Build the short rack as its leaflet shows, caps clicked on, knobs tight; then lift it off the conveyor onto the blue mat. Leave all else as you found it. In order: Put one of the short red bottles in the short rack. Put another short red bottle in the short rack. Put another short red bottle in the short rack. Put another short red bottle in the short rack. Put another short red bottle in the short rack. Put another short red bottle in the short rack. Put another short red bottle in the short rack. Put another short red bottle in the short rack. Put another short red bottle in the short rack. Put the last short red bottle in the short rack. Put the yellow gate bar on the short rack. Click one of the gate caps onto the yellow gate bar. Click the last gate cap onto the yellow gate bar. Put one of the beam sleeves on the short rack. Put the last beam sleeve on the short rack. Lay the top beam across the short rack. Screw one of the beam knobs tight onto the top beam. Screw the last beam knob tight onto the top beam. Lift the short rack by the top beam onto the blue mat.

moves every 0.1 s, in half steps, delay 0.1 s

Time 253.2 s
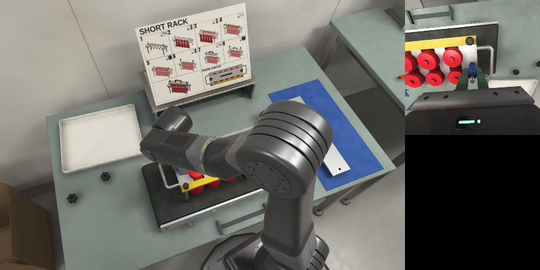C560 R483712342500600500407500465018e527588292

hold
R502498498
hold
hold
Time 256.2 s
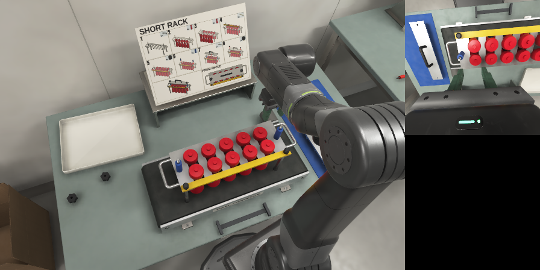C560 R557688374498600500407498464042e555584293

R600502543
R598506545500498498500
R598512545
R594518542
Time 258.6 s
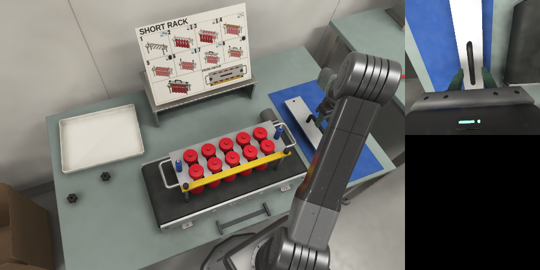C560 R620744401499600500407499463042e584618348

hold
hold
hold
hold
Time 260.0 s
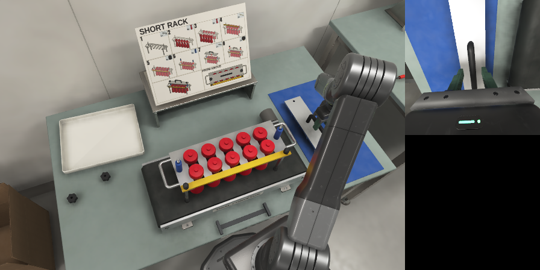C560 R620751402500600500407500463042e585622351

R498530500
R496524500
R498516498
hold
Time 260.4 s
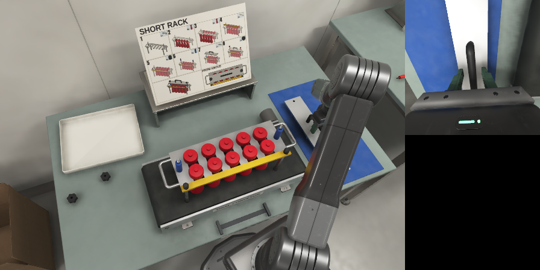C560 R620757402500600500407500463042e586626355

hold
R498498498
hold
R498498498500500500460
R500498498500500500460
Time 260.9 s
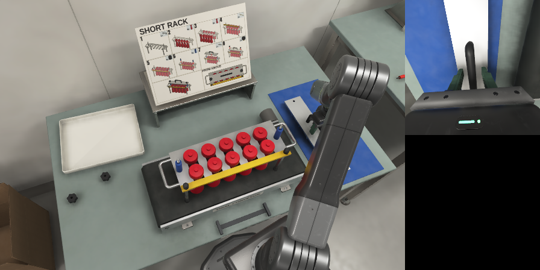C560 R620758402500600500407500463042e586627355

R500498498500500500460
R500498498500500500465
hold
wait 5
R498488498
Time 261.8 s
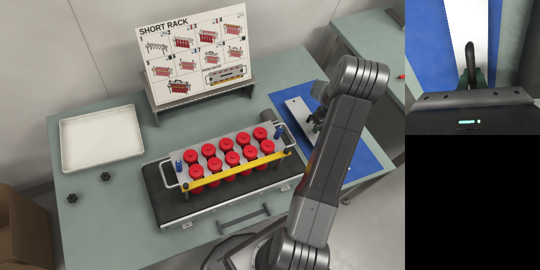C560 R620758402500600500407500463016e586627355

R498478500
R498464500
R500456498
R502444498
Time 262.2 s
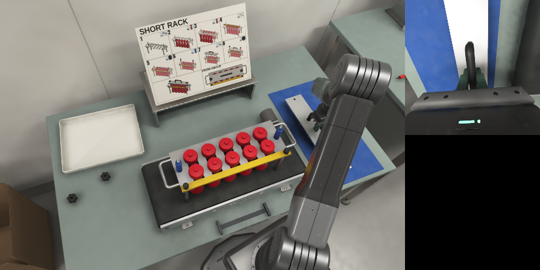C560 R619754402500600500407500463016e586625354

R502436498
R502424498
R500414498
R500406500
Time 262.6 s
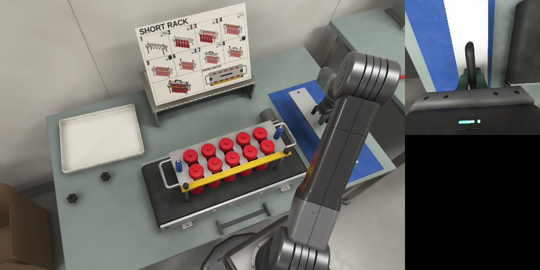C560 R620740402500600500407500463016e584618348

R498406502
R498408502
R498410498
R498408496
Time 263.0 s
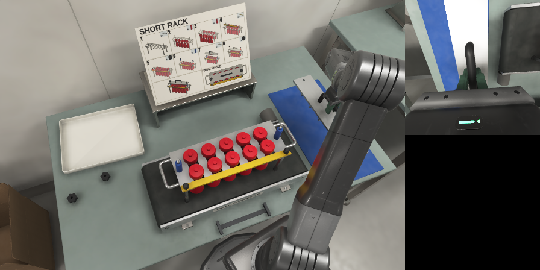C560 R620721403500600500407500463016e581609340

R499406494502500500500
R496404496
R492404495
R485406490
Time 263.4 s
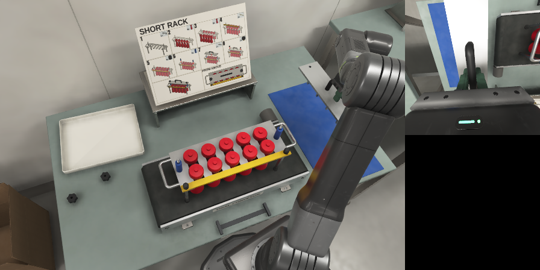C560 R619702402500600500407500463016e578602331

R476410483
R464424480500494500500
R458440479500486500500
R458458479500478500500
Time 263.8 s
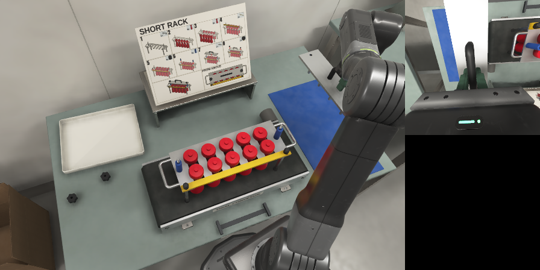C560 R613685399500600500408500460016e573596322

R462470480502474500500
R462478480502472500500
R456482477500472500500
R448486474500472500500
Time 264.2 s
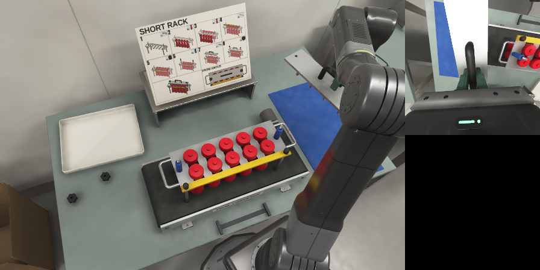C560 R604680395500600501419500442016e569592315

R443488472500472500500
R439490469500472500500
R437492471500472500500
R437492471500472500500
